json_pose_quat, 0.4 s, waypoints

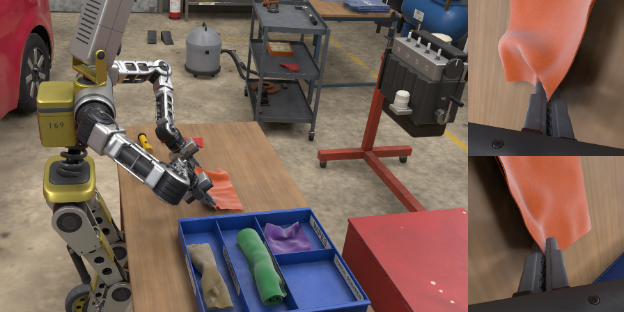R 436 -139 31, 63 9 -77, 77 -1 63, 3. L 433 100 32, 63 -7 -77, -78 0 -63, 3. Base. Camera 67 -1705 1130, 24 84 -49, 97 -23 7
{"right": {"position": [0.436, -0.139, 0.031], "rotation": [0.207, 0.657, 0.674, 0.268], "gripper": 0.003}, "left": {"position": [0.433, 0.100, 0.032], "rotation": [0.214, -0.658, 0.674, -0.259], "gripper": 0.003}, "base": [0.000, 0.000, 0.000]}

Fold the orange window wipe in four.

{"right": {"position": [0.419, -0.138, 0.022], "rotation": [0.213, 0.654, 0.674, 0.270], "gripper": 0.006}, "left": {"position": [0.415, 0.100, 0.023], "rotation": [0.218, -0.656, 0.672, -0.263], "gripper": 0.000}}
